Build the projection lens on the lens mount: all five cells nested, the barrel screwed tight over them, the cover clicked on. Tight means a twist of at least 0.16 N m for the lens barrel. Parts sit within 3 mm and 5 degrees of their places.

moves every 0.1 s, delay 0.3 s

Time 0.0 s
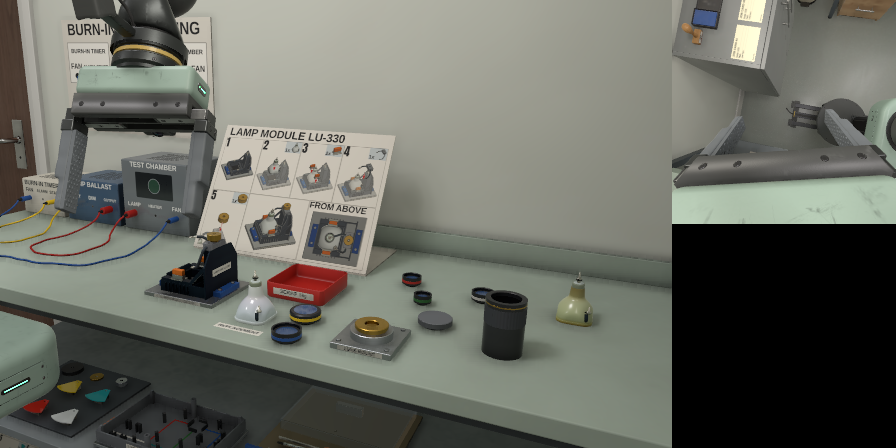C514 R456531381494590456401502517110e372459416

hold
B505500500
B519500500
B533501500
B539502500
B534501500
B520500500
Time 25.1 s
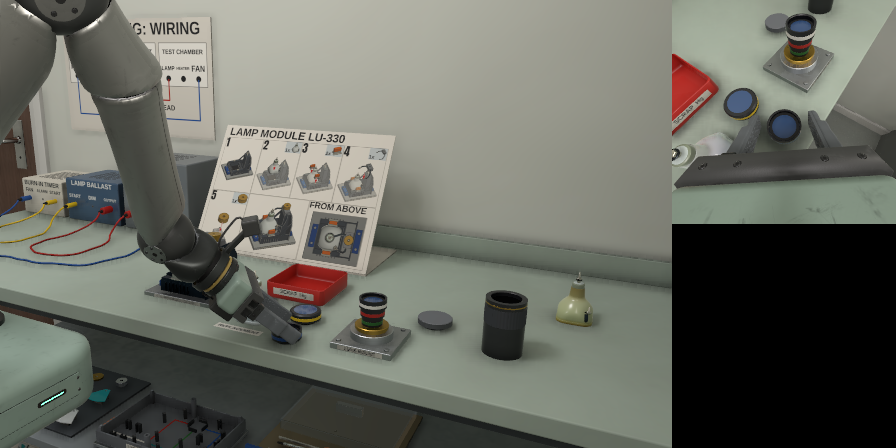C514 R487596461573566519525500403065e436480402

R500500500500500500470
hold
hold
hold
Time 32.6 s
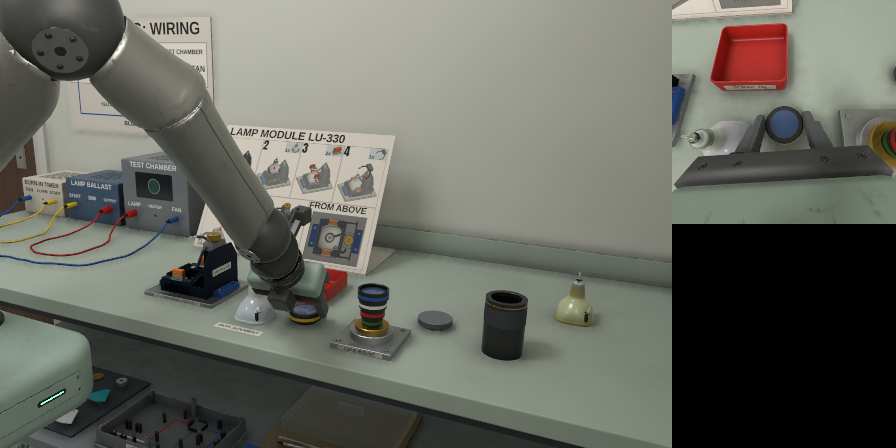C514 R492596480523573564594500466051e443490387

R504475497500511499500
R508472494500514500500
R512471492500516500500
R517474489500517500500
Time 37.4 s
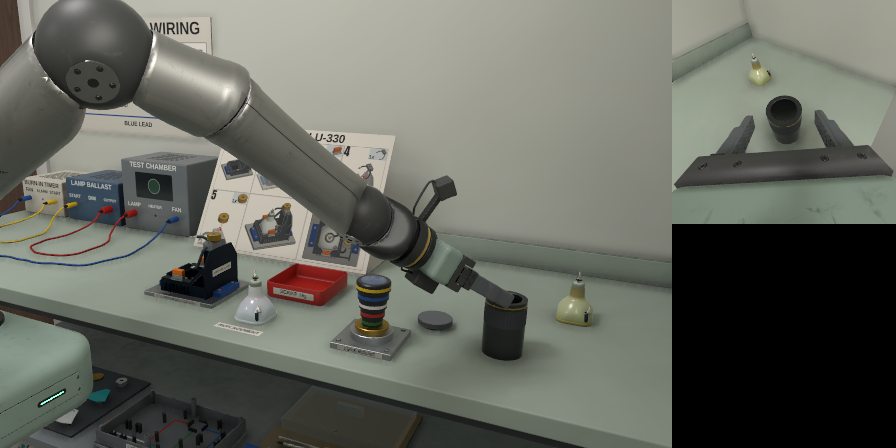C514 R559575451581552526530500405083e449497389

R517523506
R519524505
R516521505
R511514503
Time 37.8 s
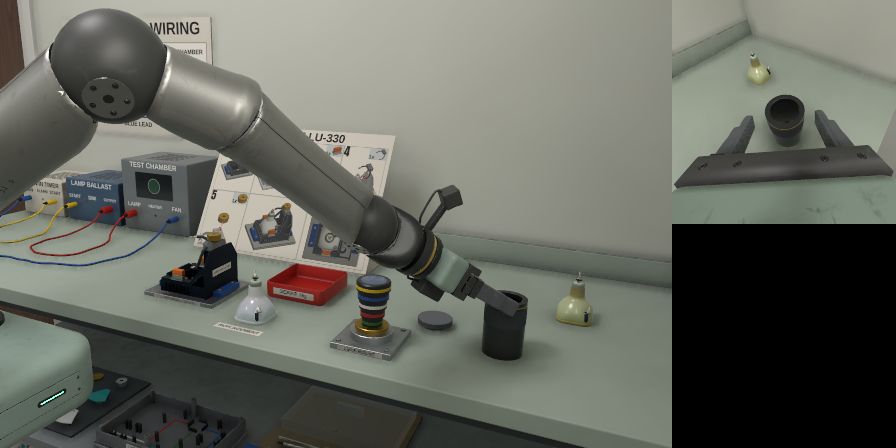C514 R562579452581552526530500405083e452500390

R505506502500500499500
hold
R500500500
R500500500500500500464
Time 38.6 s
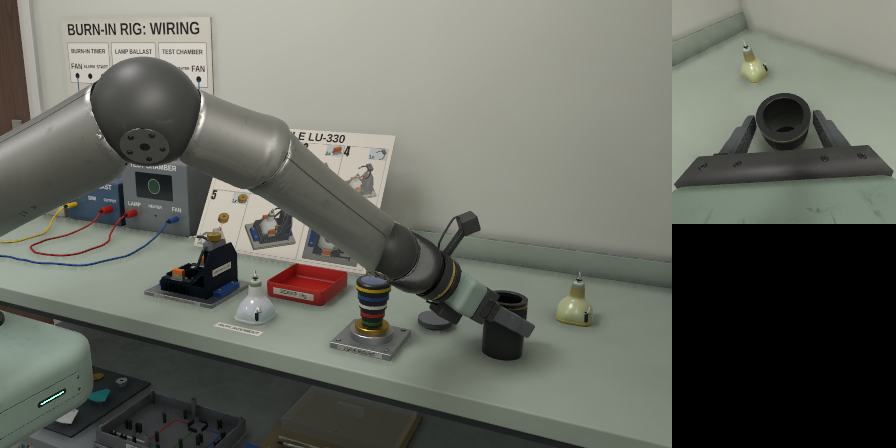C514 R569587454582551526530500405062e459510393

R500494500
R500486500
R497476501
R491469501
R480466502500499500500
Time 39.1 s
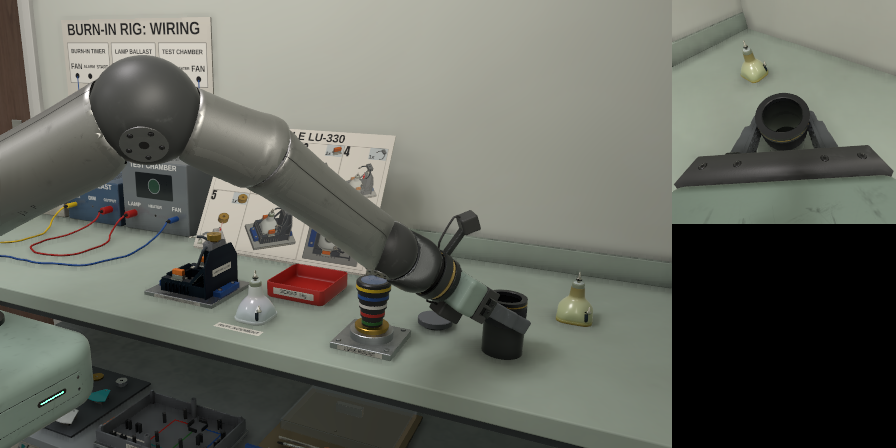C514 R569586454582551526530500405058e458509393

R470467504
R462472505
R457479506
R456482506
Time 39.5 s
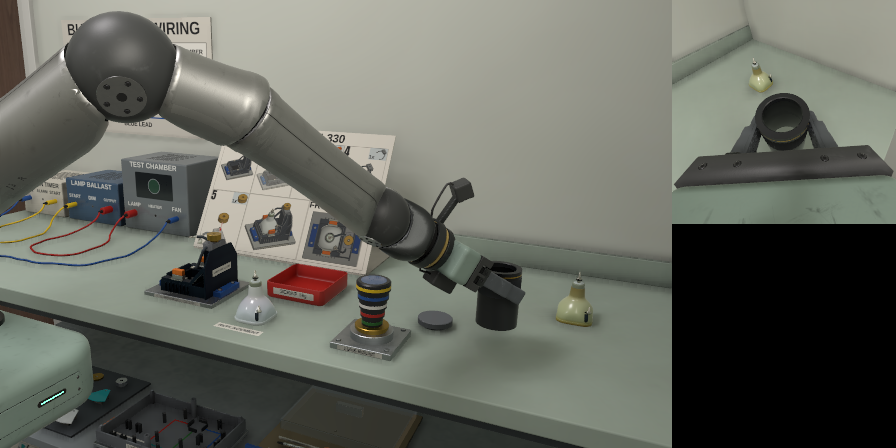C514 R564574455582551526531500405058e452498395

R455482506500499500500
R454483507
R455484506
R458490506
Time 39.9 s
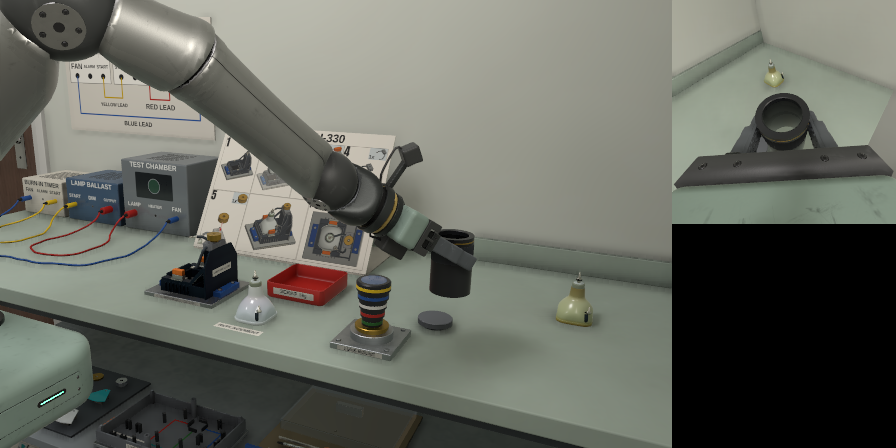C514 R546564457582551527531500405058e439485393

R464498505500499501500
R479507503
R492512501
R499509501
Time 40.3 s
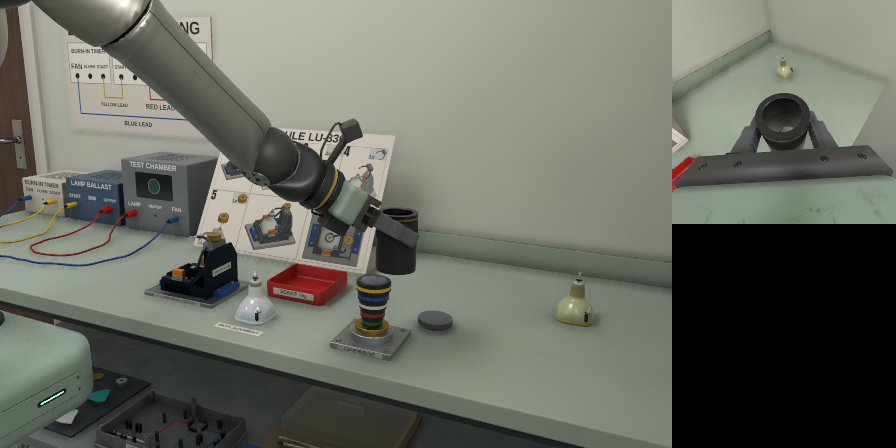C514 R526557460581551527532500405058e425474393

hold
hold
hold
R500503499
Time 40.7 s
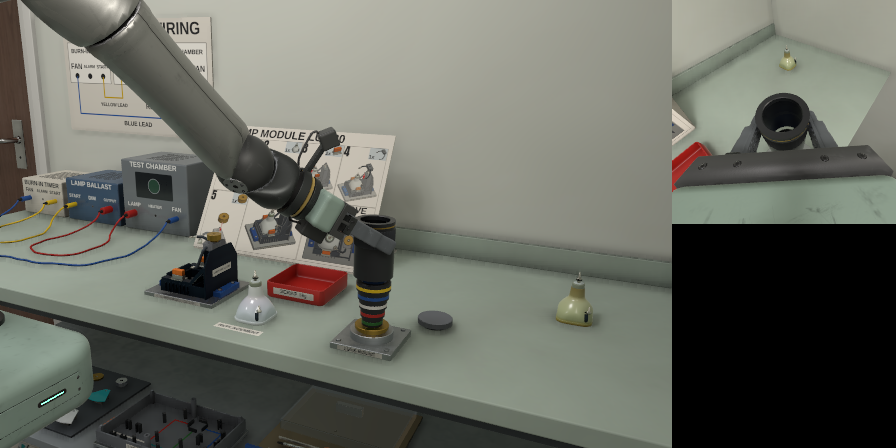C514 R521561460581552528533500405058e425474392

R501508499
R501511499
R500512500
R500519500
R500527500
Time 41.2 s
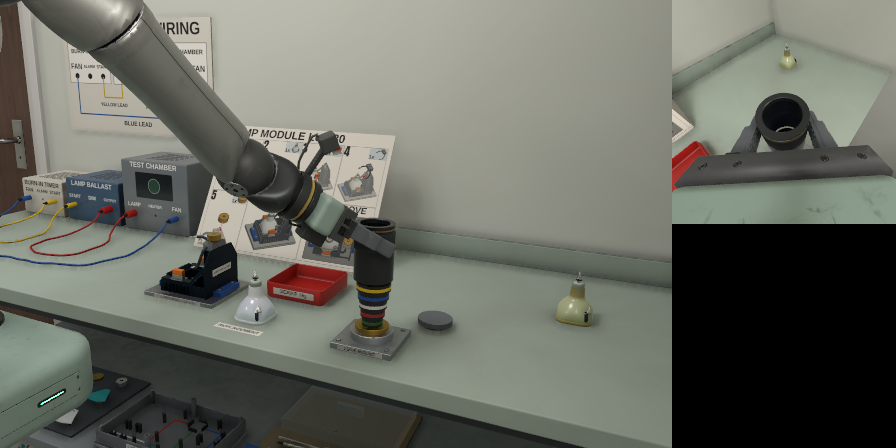C514 R521562460581552528533500405058e426475391

R500529500
R500526500
R500519500
R500511500
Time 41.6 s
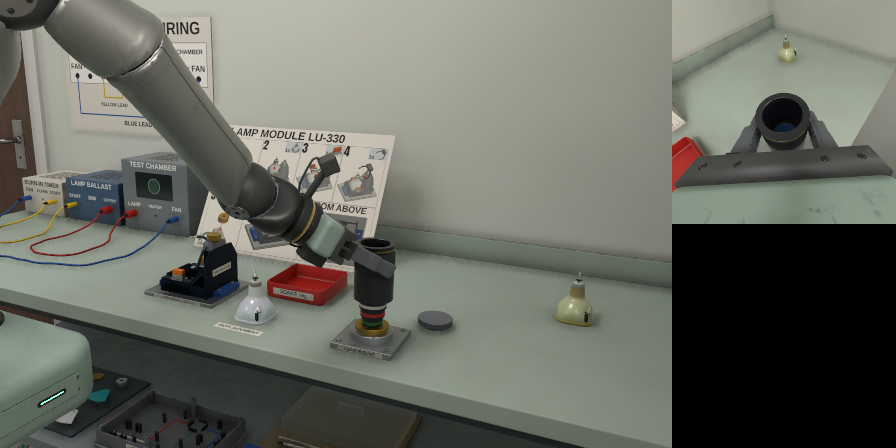C514 R521571460581552528533500405058e434481389

R499507500
R499506500
R500504500
R501501499500500500500
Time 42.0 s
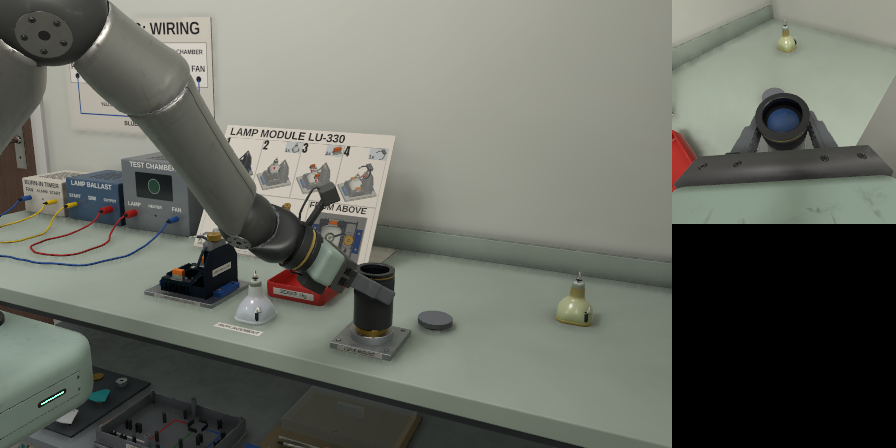C514 R521580460581552528533500405058e440487387

hold
hold
R501501499500500500516
hold
hold
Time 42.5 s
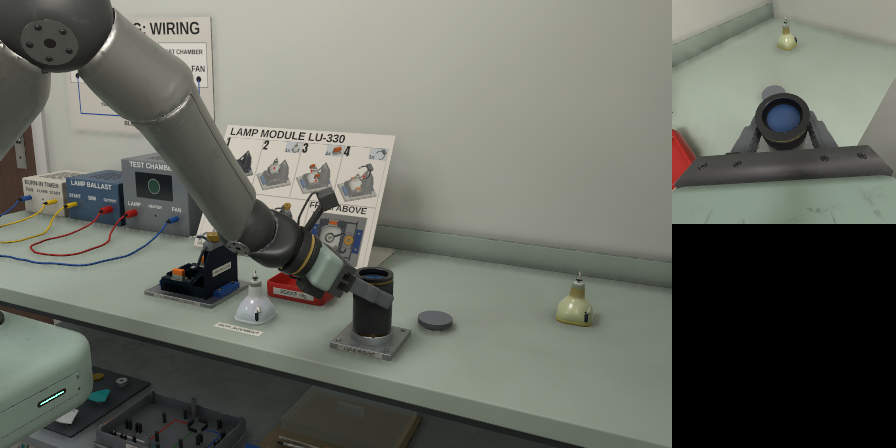C514 R521581461581552528533500406058e441489386

hold
R499501500498500504500
R499503500495499511500
R498502500494499516500
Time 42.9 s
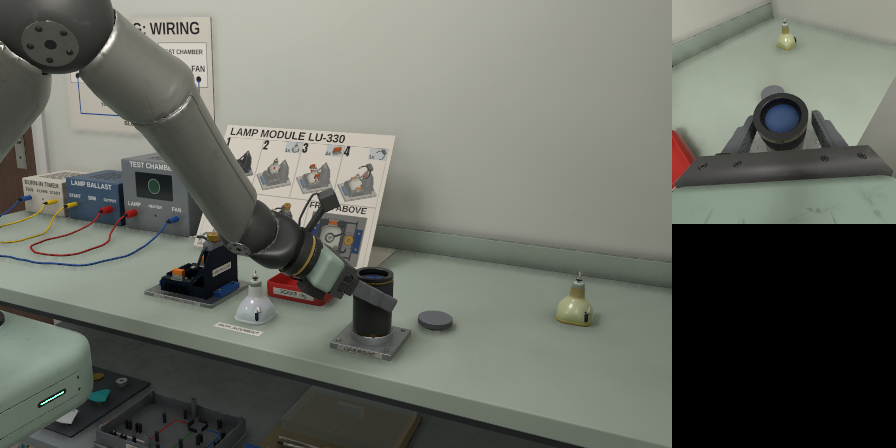C514 R521581460581552528533500405074e441489386

R498502499494499516503
R498501500495499515500
R498500500496499512495e484484539
R500497501497499508500
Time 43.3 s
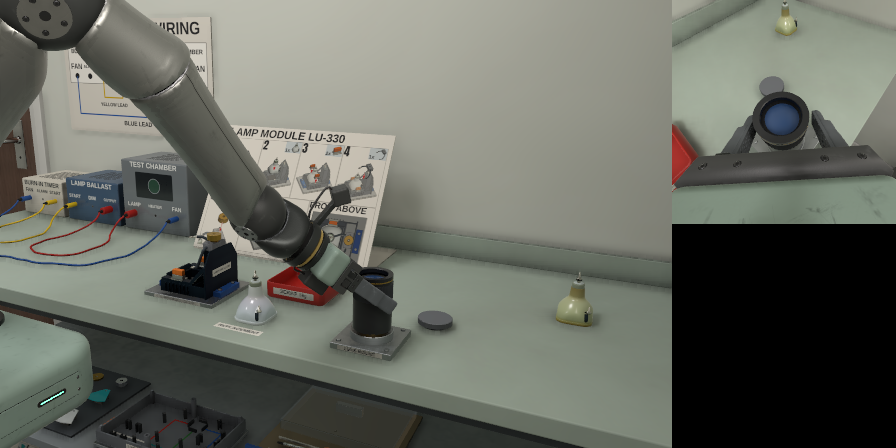C514 R521583460572564525534499406074e437482394

R500499499497500507500
R499501500497500507500e505504494
R498503499497499508500
R498502500496499512500
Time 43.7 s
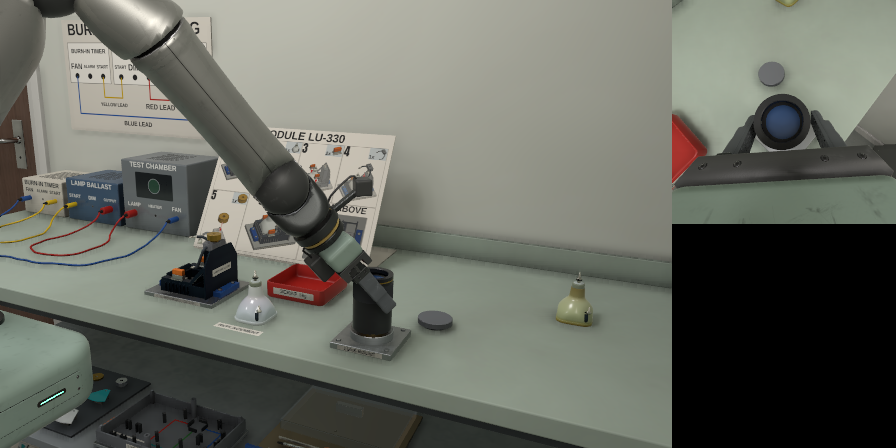C514 R520582460559577522535500406072e430475409

R498502499494499516500
R498501499493498518500
R497501500493498518503
R497501500493498518500
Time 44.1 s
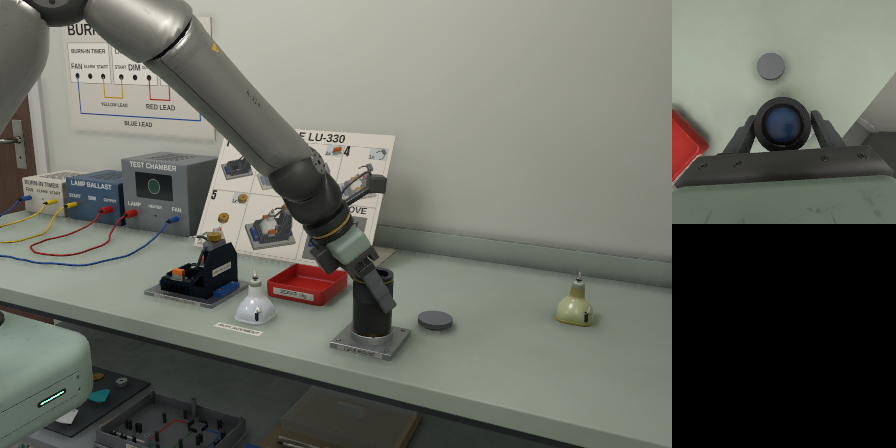C514 R520583460548586518536500407072e435479403

R497501500493498518495
R497501499492498518500
R497501499492498516500
R499501499495499510500
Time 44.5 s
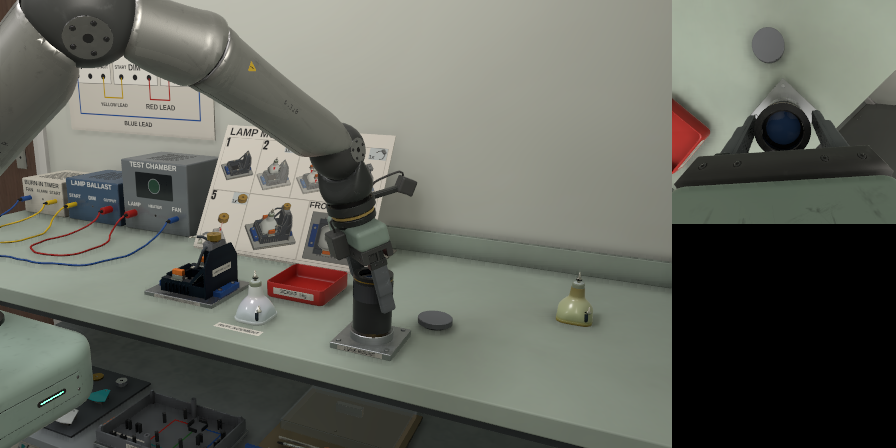C514 R519583460523597509539500408075e445489398

R500500499
hold
R500500500500500500495
hold
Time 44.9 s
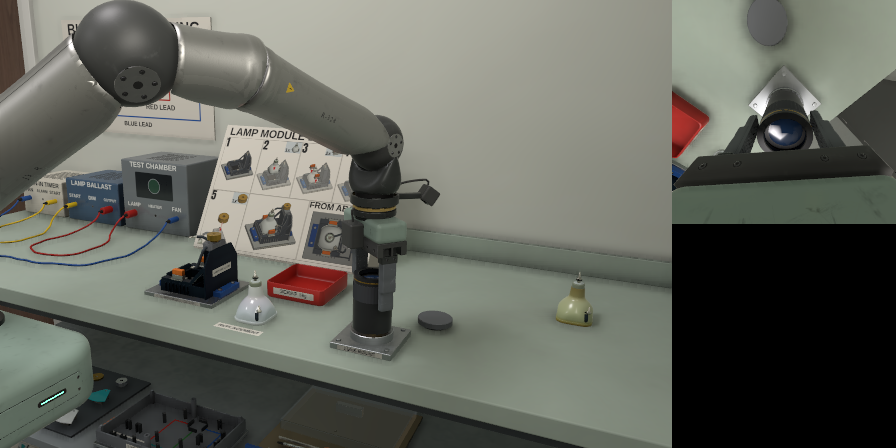C514 R518583460500600500541500409070e452497402

R500500500500500500495
hold
R500500500500500500495
hold
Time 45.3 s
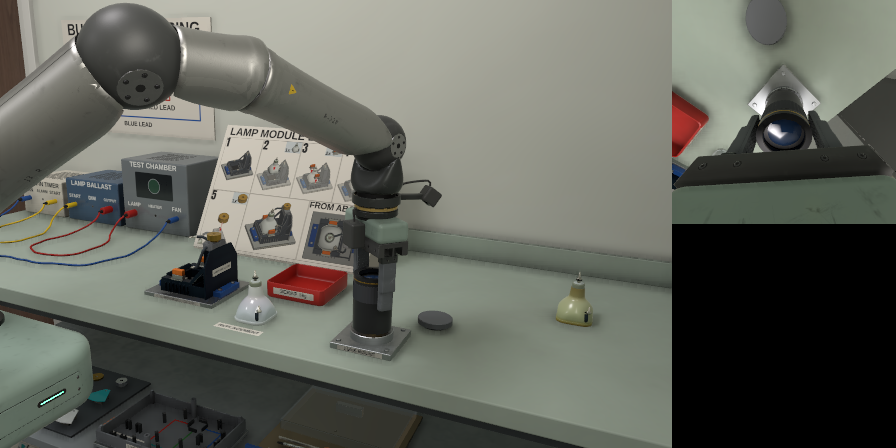C514 R518583459500600500541500409065e453498403

R500500500500504500495
R500500500500523500500
R500500500500544500500
R500500500500553500500
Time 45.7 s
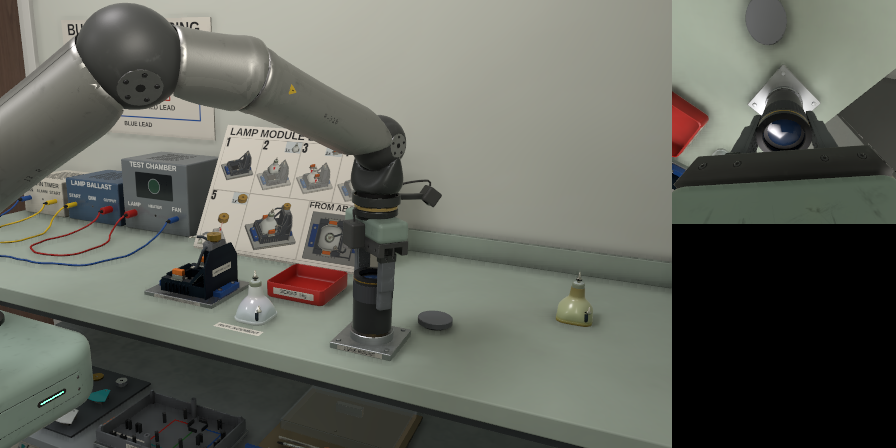C514 R518583459500600500541500409058e453498403

R500500500500554500500
R500500500499554500500
R500500500499554500500
R500500500499555500500
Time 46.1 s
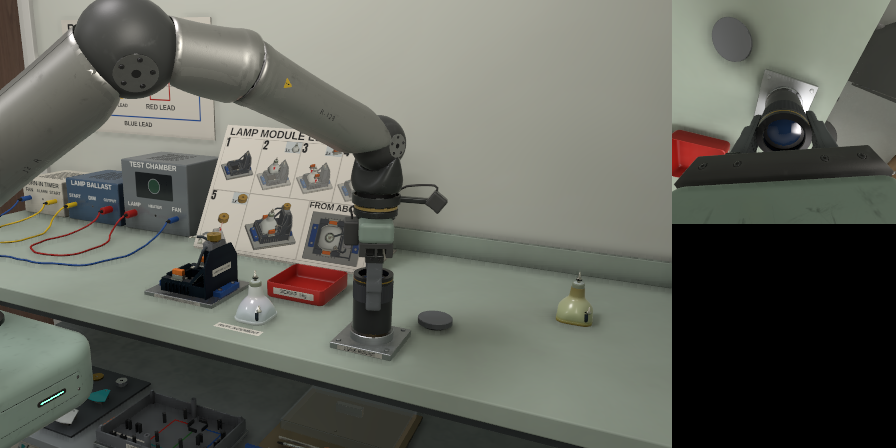C514 R518583459500600500486500401058e451495406

R500500499499554500500
R500500499500554500500
R500500500500554500500
R500500500499555500500
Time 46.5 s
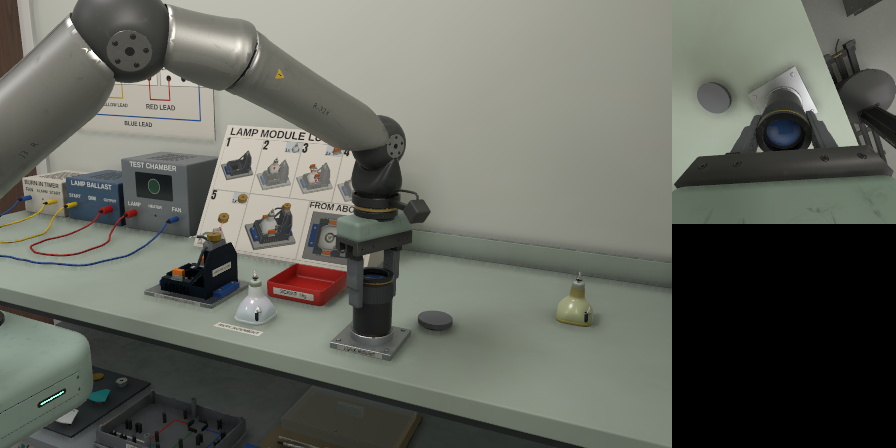C514 R518583459500600500417500444058e448491413

R500500500500555501500
R500500499500554500500
R499500500500554500500
R499500500500554501500
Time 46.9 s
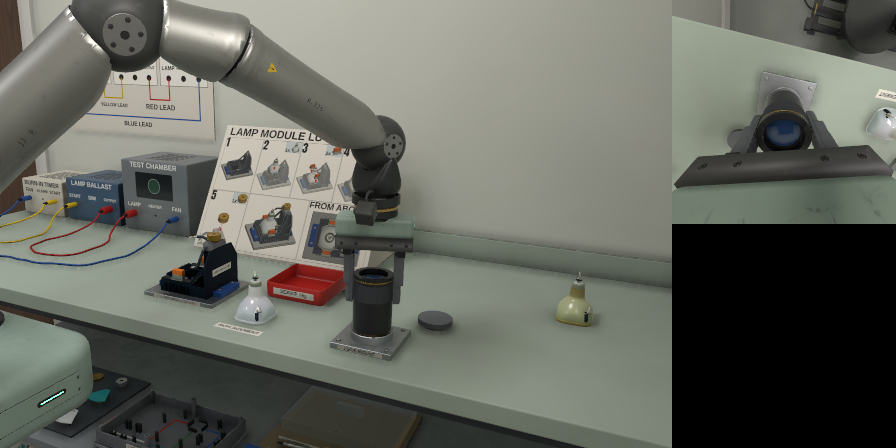C514 R518583459500600500403500524058e445489419

R499500500500554501500
R499500500500554500500
R499500500500554500500
R499500500500555500500
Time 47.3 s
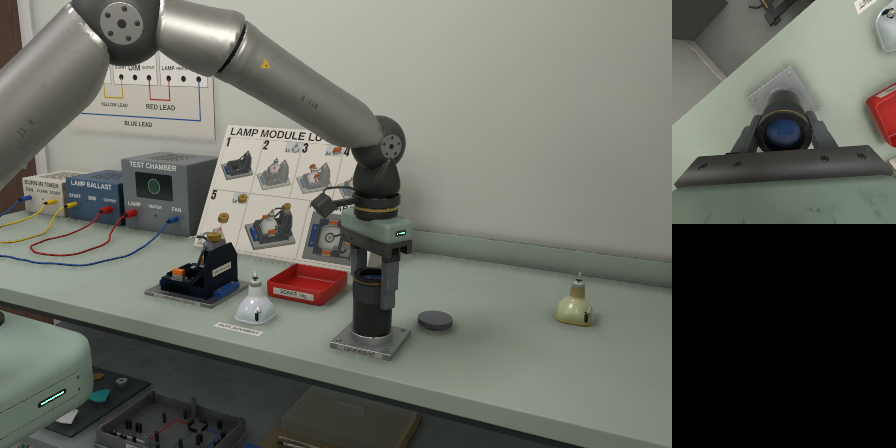C514 R518583459500600500452500588058e443487425

R499500500500555500500
R499500500500554500500
R500500500500554500500
R500500500500554500500
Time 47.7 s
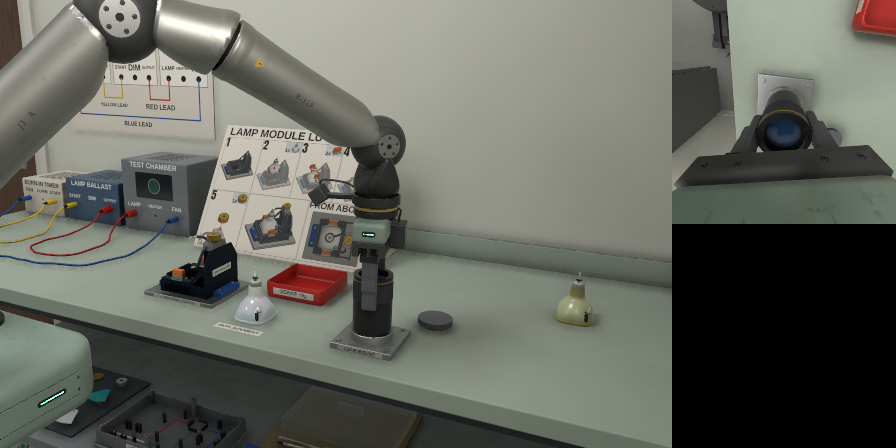C514 R518583459500600500533500594058e440487431

R500500500500554500500
R500500500500554500500
R500500500500554500500
R500500500500555500500
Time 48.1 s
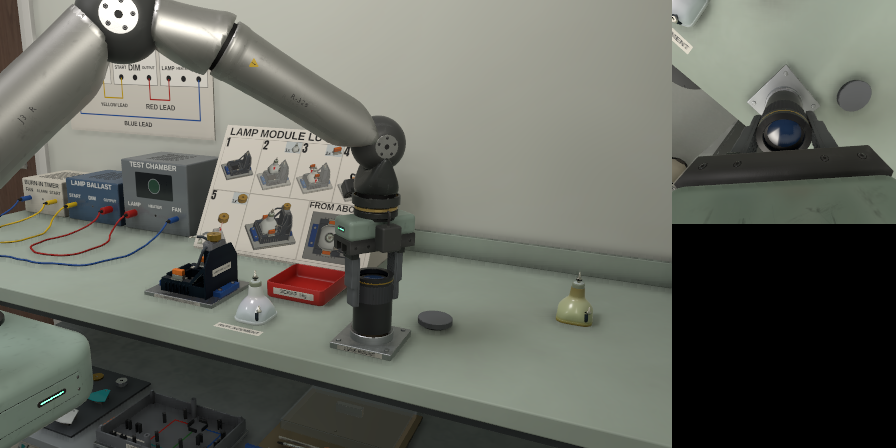C514 R518583459500600500592500539058e438487437

R500500500500555500500
R500500500500554500500
R500500500500550500514
R500500500500531500512
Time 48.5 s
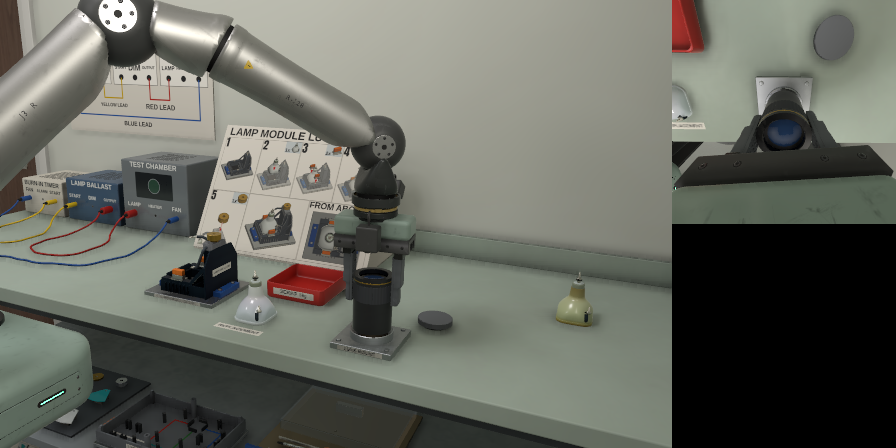C514 R518583459500600500591500457058e436488444

hold
R500500500500501500500
hold
hold
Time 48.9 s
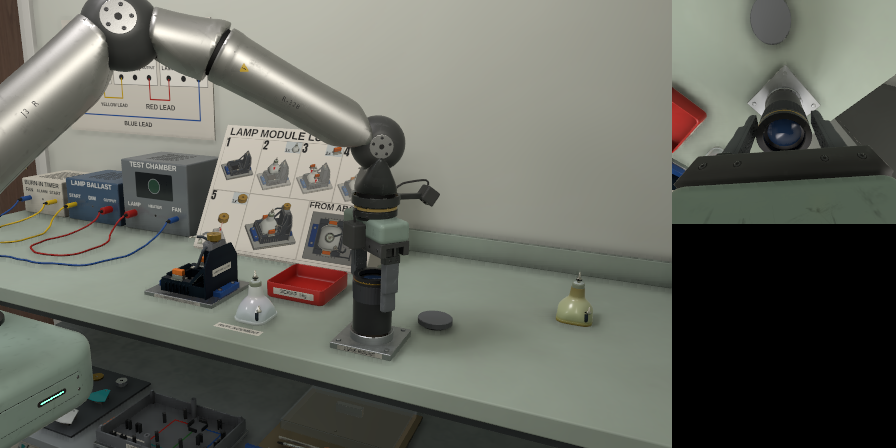C514 R518583459500600500543500410070e435489449

R500500500500477500500
R500500500500454500500
R500500499500446500500
R500500500500445500500
R500500500500446500500
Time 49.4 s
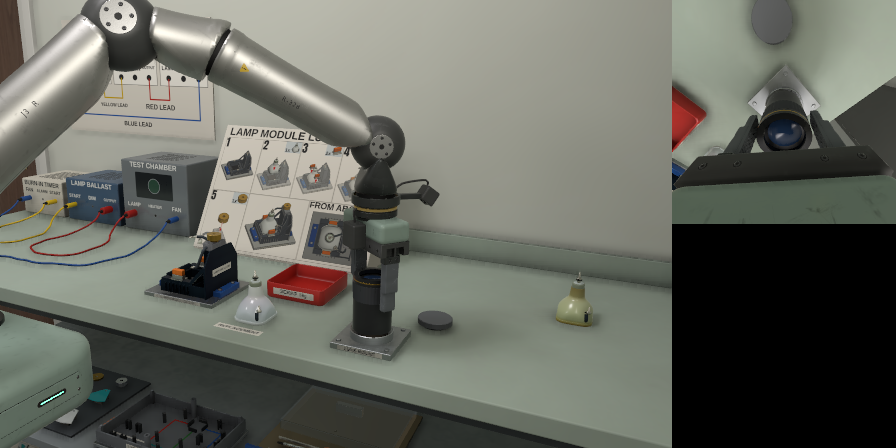C514 R518583460500600500555500416070e435489448

R500500500500446500500
R500500500500446500500
R500500500500446500500
R500500500500445500500
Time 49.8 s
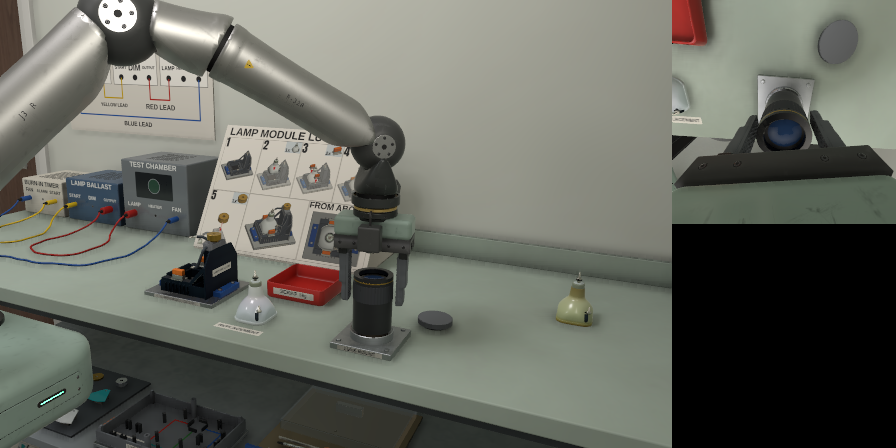C514 R518583459500600500599500484070e437487441

R500500500500445500500
R500500500500446500500
R500500500500446500500
R500500500500446501500
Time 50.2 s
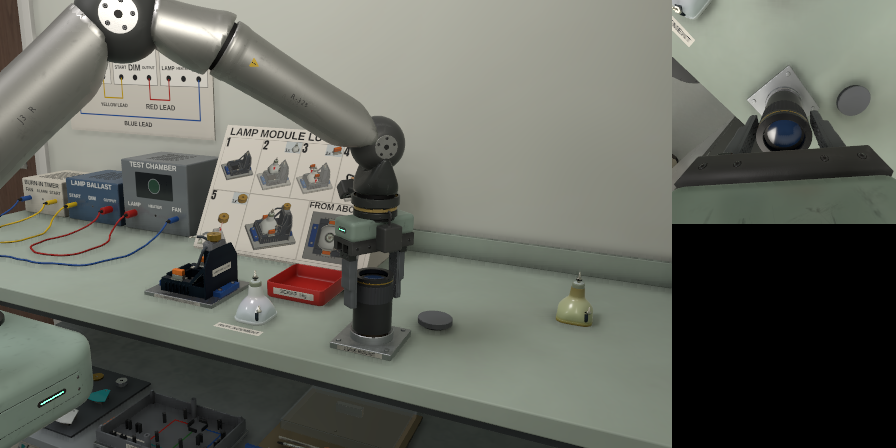C514 R518584459500600500578500563070e439487435

R500500500500446501500
R500500500500446500500
R500500500500446500500
R500500500500446500500
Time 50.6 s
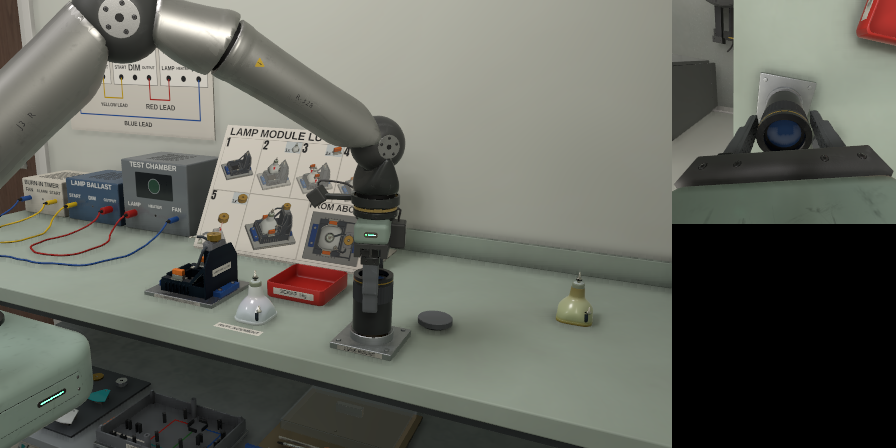C514 R518583459500600500506500600070e441487429

R500500500500446500500
R499500500500445500500
R500501500500445500500
R500500500500446500500
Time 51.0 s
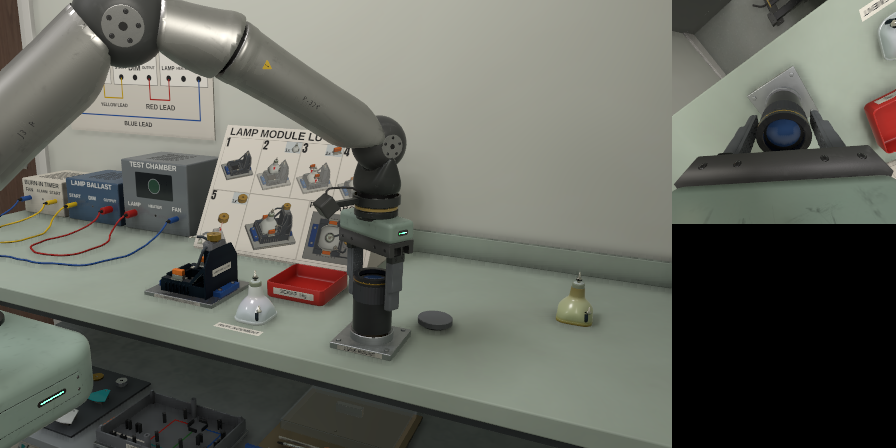C514 R518583459500600500430500572070e444488423

R500500500500446500500
R500500500500446500500
R500500500500446500500
R500500500500446500500
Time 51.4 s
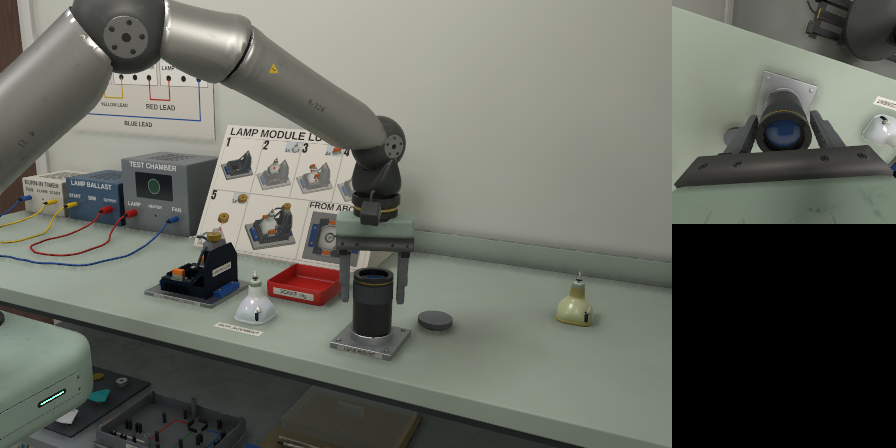C514 R518583459500600500400500496070e446489417

R500501500500446500500
R500500500500446500500
R500500500500449500500
R500500500500469500500
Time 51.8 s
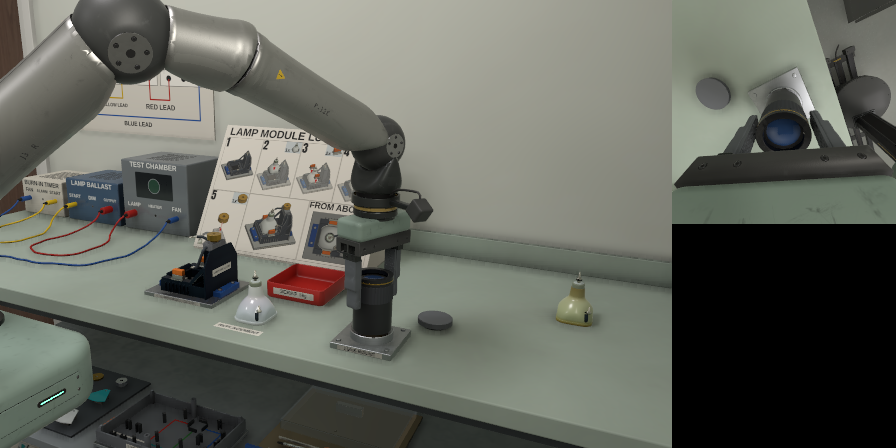C514 R518583459500600500436500423070e449492411

R500501500500490500500
hold
R500500499500500500495
hold
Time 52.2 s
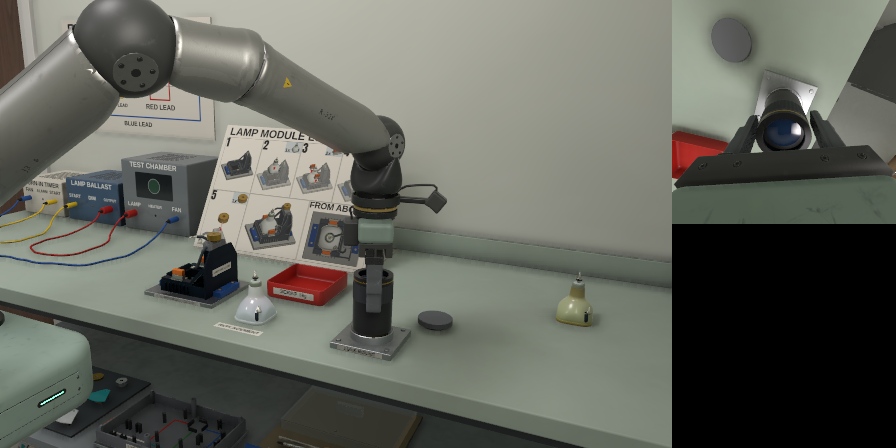C514 R518583459500600500499500400070e451495406

R500500500500500500495
hold
R500500500500500500495
hold
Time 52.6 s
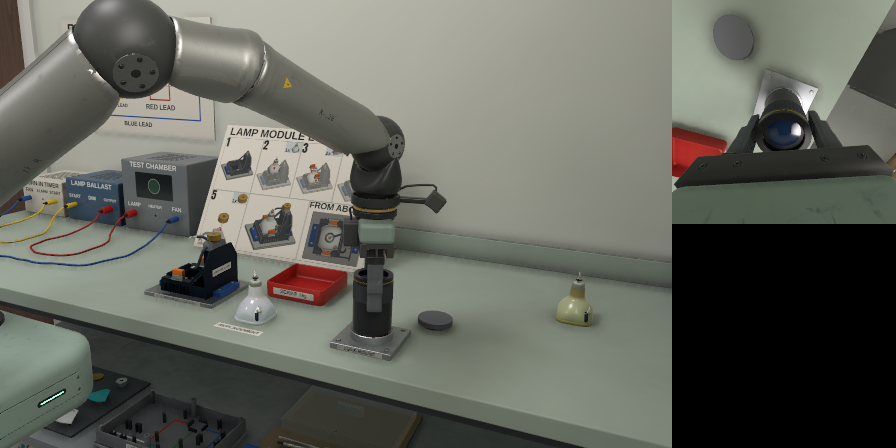C514 R518583459500600500500500400065e451495406

R500500500500504500495
R500500500500524500500
R500500500500544500500
R500500500500552500500
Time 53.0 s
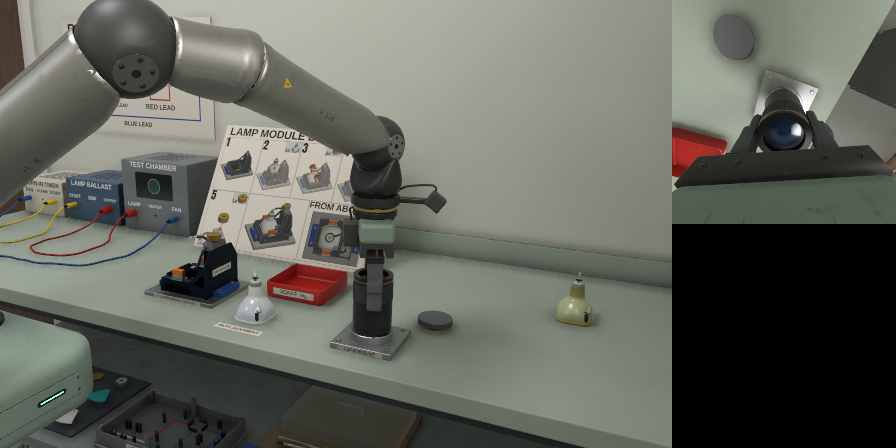C514 R518584459500600500501500400059e451495406

R500500500500554500500
R500500500500554500500
R500500499500554500500
R500500499500555500500
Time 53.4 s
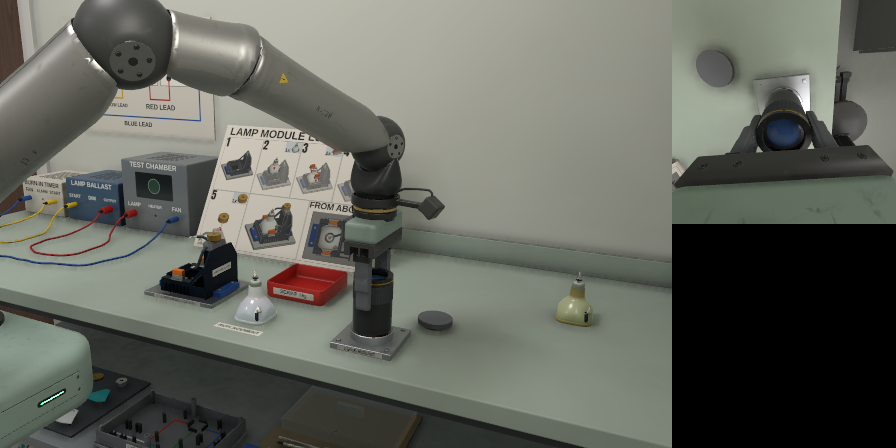C514 R518584459500600500447500415059e449493410

R500500499500555500500
R500500499500554500500
R500500499500554500500
R499500499500554500500
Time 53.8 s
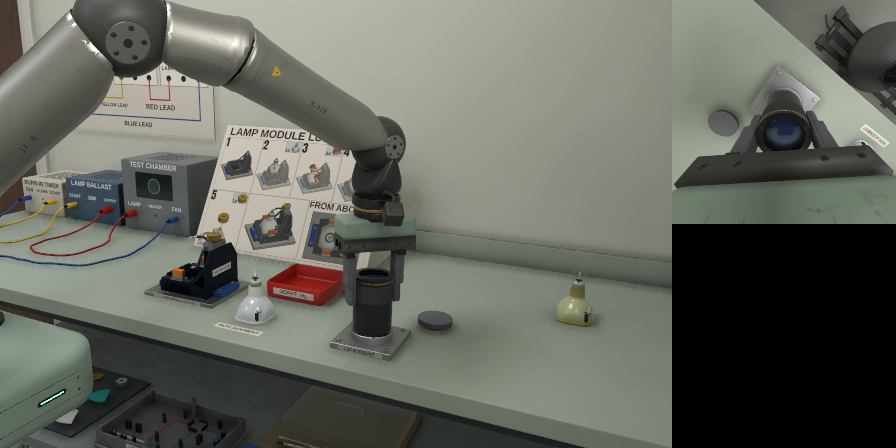C514 R518584460500600500402500482059e447490416

R499500499500554500500
R499500499500555500500
R499500499500555501500
R499500499500554501500
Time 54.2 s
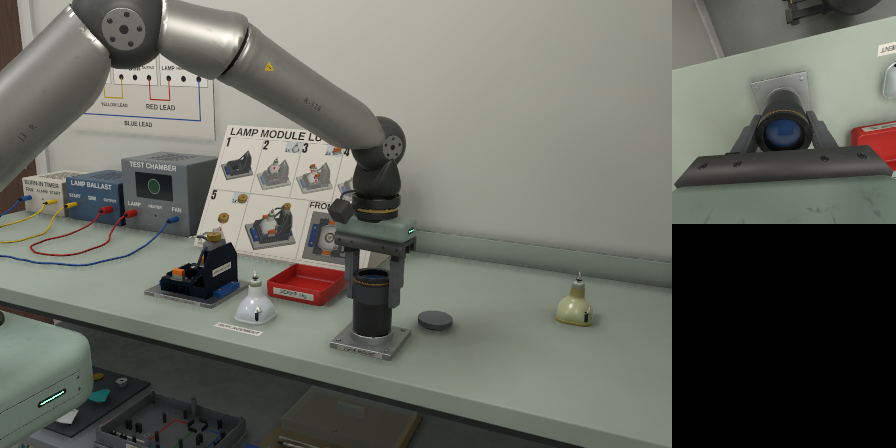C514 R518584460500600500421500561059e444488422

R499500500500554501500
R499500500500554500500
R499500500500554500500
R499500500500554500500
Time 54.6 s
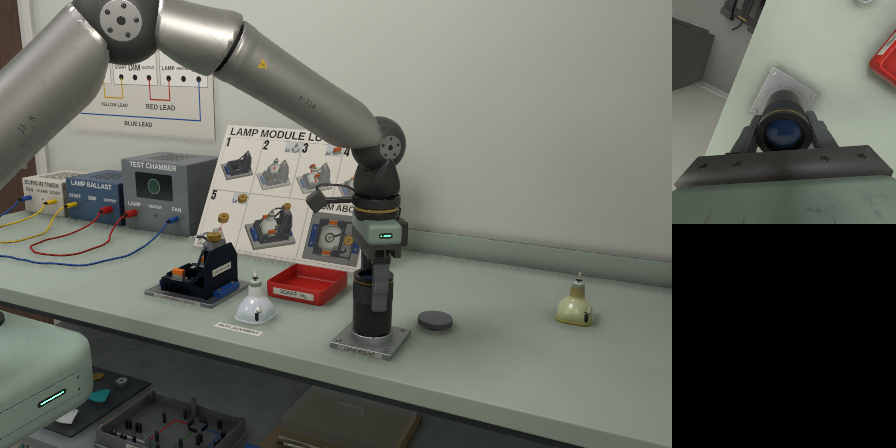C514 R518584459500600500492500600059e442487428

R499500500500555500500
R499500500500555500500
R499500500500554500500
R500500500500554500500
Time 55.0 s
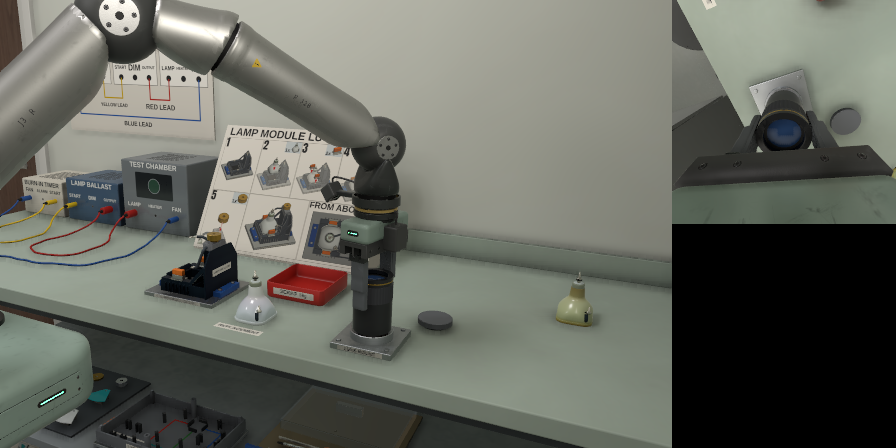C514 R518584459500600500568500573059e440487434

R500500500500554500500
R500500500500554500500
R500500500500554500500
R500500500500554500500
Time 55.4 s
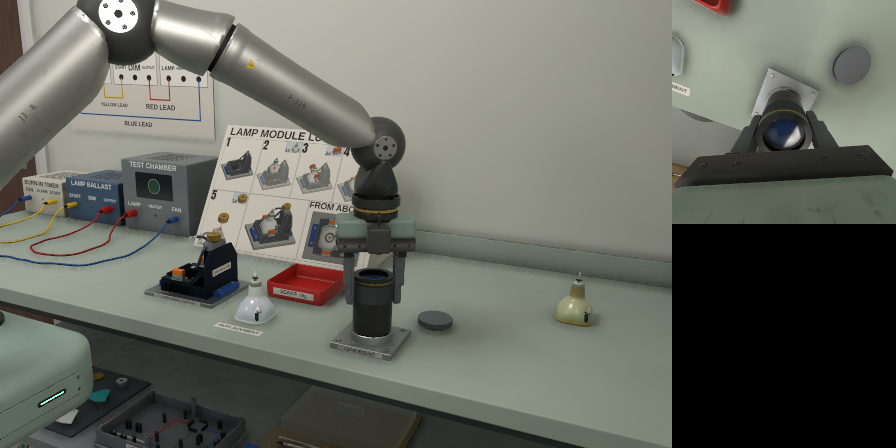C514 R518584459500600500600500498059e437487440

R500500500500552500500
R500500500500541500500
R500500500500530500500
R500500500500524500500e496507516
